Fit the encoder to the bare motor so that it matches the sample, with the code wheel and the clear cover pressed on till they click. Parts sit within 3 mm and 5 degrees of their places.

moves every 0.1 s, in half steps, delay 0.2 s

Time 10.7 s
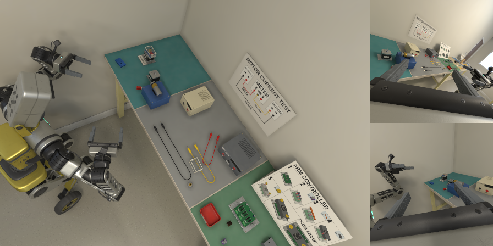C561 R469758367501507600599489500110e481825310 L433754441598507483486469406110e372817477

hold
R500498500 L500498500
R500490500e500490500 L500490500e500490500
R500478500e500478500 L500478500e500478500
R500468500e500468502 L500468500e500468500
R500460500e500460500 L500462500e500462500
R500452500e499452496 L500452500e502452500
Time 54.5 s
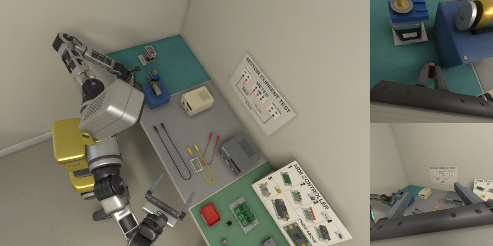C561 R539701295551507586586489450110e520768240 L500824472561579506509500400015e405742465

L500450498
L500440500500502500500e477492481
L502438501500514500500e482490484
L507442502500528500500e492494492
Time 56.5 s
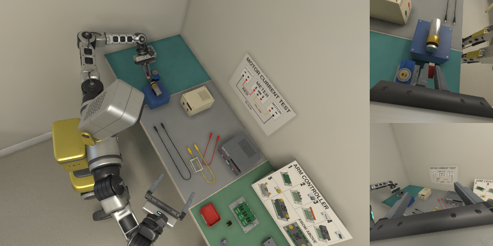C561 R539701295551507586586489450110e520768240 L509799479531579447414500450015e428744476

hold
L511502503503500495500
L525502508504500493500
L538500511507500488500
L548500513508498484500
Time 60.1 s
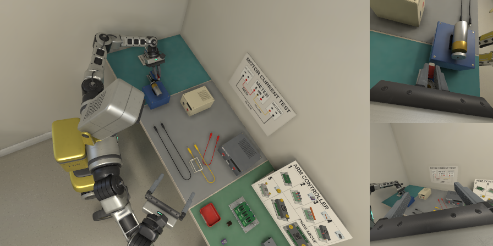C561 R539701295551507586586489450110e521769241 L525806483531579448414500449015e447745478

L496502507
L496502507
L496502507
L496502507
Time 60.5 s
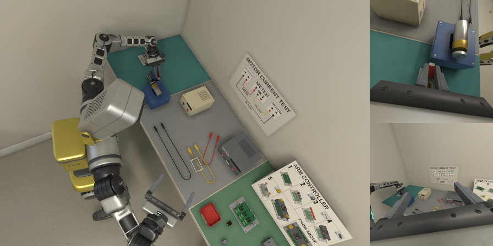C561 R539701295551507586586489450110e521769241 L525806485532579448414500449015e447745478

hold
L499502504500500500500
L499502502
L500502500500500500515
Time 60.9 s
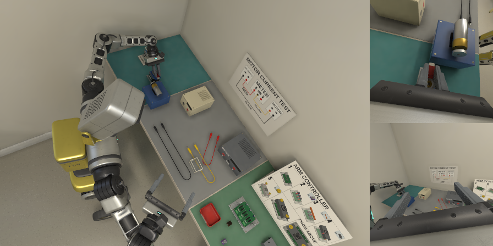C561 R539701295551507586586489450110e521769241 L524806485531579447414500449015e447745478

hold
hold
hold
hold
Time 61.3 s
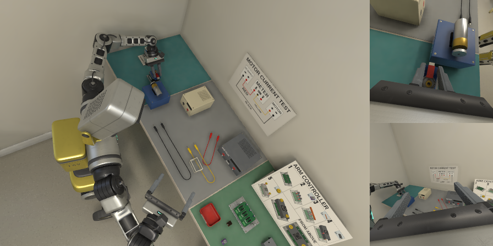C561 R539701295551507586586489450110e521769241 L524807485531579447414500449030e447745478

hold
L500484500
L500468500
L504446493
L509434479500502500538
L520432456
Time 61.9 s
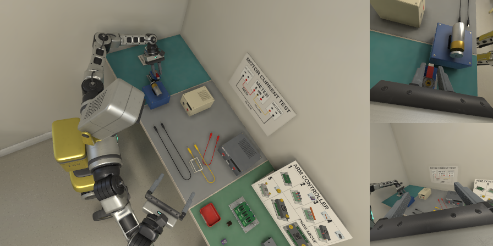C561 R539701295551507586586489450110e521769241 L525800485532579447414500449030e446744478

L532440430
L540458412
Re502500500 L544476405498502499500e516490500
L546490402e525492500
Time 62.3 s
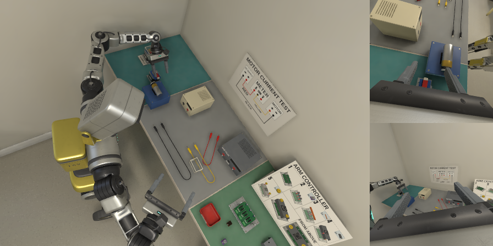C561 R539701295551507586586489450110e521769241 L531788471531579447414500449068e445742478

L546496402e531492499
L545498400498502499500
L545500400
L545500400498502499500
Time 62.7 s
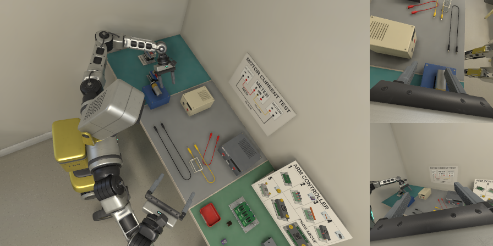C561 R539701295551507586586489450110e521768240 L541786450531578446413500451068e452740478

L545500400
L546500402498502499500
L546500402e566490484
L545500400e571486478
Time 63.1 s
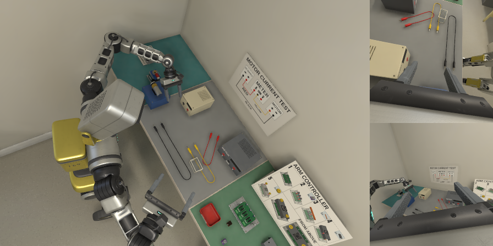C561 R539701295551507586586489450110e521768240 L550786431531577445413500452068e461740477

L545498400498502499500e575484471
L545498400e574492467
L546498402498502499500e575490461
L546498402e577494454
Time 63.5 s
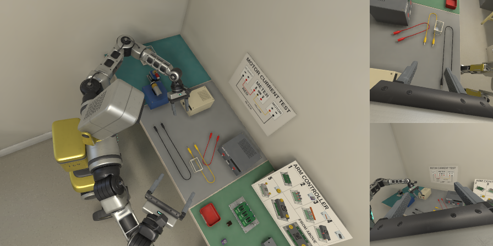C561 R539701295551507586586489450110e521769240 L561786408530576443412500453068e480737471

L546500402500502498500e574492449
L545500400
L546500402500502498500
L546506402498502499500
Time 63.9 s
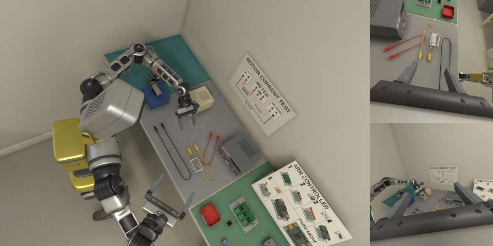C561 R539701295551507586586489450110e521768240 L570786389530576442411500454068e493735463

L544516405
L542532409
L539548416500500498500
L531572435498502499500
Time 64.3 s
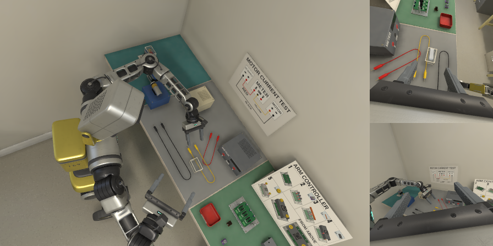C561 R539701295551507586586489450110e521768240 L581790366529575441410500455068e510737444

L521584454
L512584474
L507572488
L503552497
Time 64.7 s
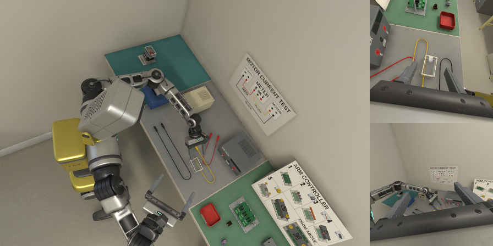C561 R539701295551507586586489450110e521768240 L586804355529575440410499456068e516745434

L500532500
L500514502
hold
hold
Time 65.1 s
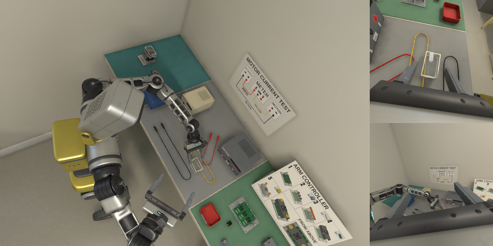C561 R539701295551507586586489450110e521768240 L586814354529574440410500456068e517753431

hold
L502510493
L504520484
L507530480500502500500
L509532479
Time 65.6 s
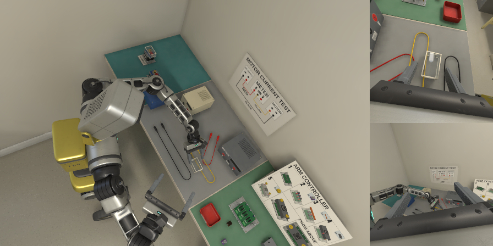C561 R539701295551507586586489450110e521768240 L587816352529574440410500456068e517755429

L506528484
L505518488
hold
L501502498
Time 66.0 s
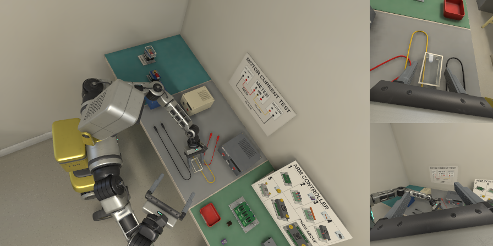C561 R539701295551507586586489450110e521768240 L588821349529574440410500457068e518759424

hold
L500500500500500500469
hold
hold
hold
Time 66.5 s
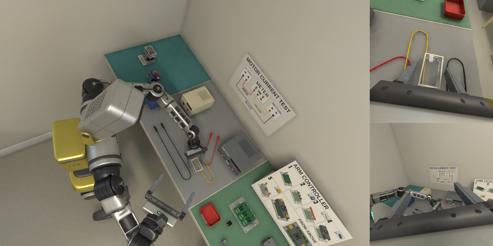C561 R539701295551507586586489450110e521768240 L588822349529574440410500457045e518759424

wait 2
L500486500
L500468502
L498444507e501454520
L495426512
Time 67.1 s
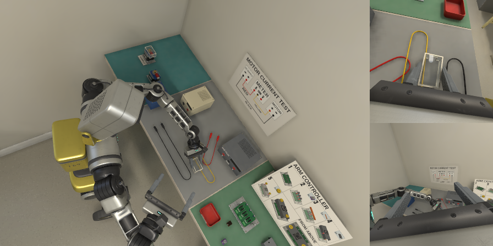C561 R539701295551507586586489450110e521768240 L588820349529574440410500457045e518757424

L488412526500498502500
L478408545
L471416565
L465430577499500502500
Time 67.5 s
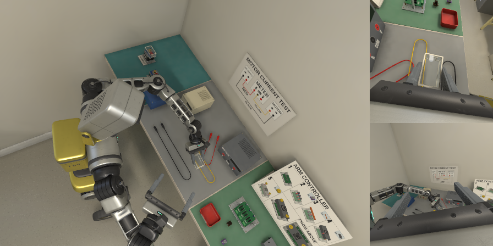C561 R539701295551507586586489450110e521769240 L587803353529575440410500456045e516744433

L459444586
L457454593499498504500
L456466597
L455474600
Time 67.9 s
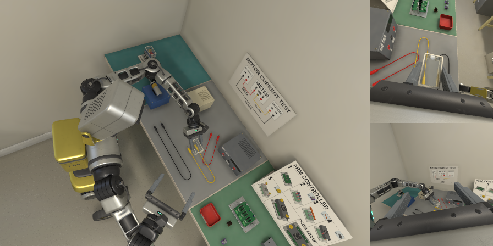C561 R539701295551507586586489450110e521769240 L579789370529575440411499455045e506737450

L453482600500500502500e431494564
L453484600501498504500e426494559
L453490602e425502554
L454494604501500504500e423508548
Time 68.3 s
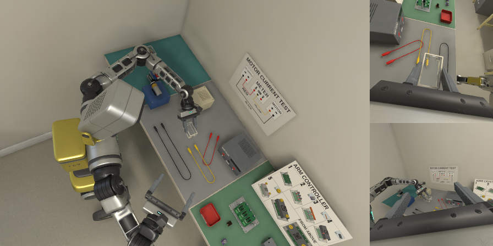C561 R539701295551507586586489450110e521768240 L569784391529575441411498454045e491735464

L454498604501500504500e424510541
L453500602501498504500e424510535
L453502602e427508528
L453502602500498502500e432510523
